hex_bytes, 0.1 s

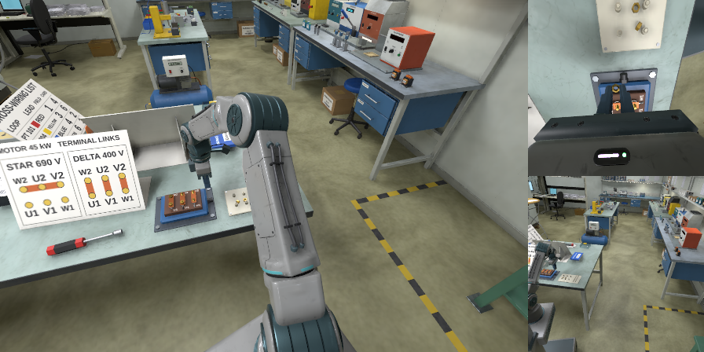R -211 628 641, 0 100 1, 28 0 -96, 12. Base. Camera 722, 0 68 73, 100 0 0

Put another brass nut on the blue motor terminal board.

7647E47F67FF803592FFF800800800
